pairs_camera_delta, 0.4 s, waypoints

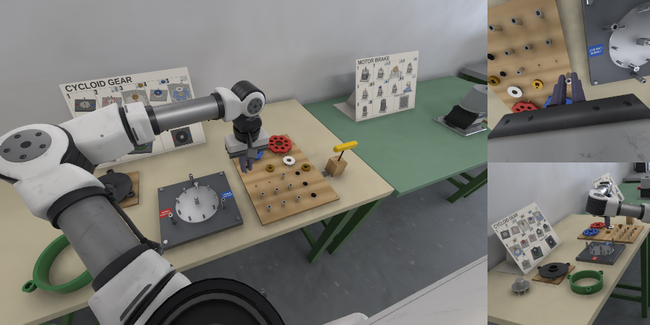R 8 14 600, 0 70 72, -94 25 -24, 11. Base. Camera 534, 0 -70 -72

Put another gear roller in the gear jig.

position x=-107 y=+21 z=-8 rotation rx=-0.1 ry=-0.1 rz=+0.1 grip=-11 | base forward=+0 left=+0 turn_left=+0.0
